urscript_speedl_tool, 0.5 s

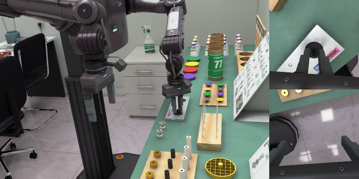R -139 384 799, 0 100 0, -40 0 -92, 110. L 122 583 1129, 0 100 0, -94 0 -34, 17. Camera 618, -4 38 92, 99 11 0

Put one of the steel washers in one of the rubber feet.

speedl(in_tool([0.000, 0.000, 0.000, 0.00, 0.00, 0.00]), a=5) # right
rq_move(0) # right
speedl(in_tool([-0.014, -0.037, -0.065, 0.00, 0.00, 0.00]), a=5) # left
rq_move(216) # left
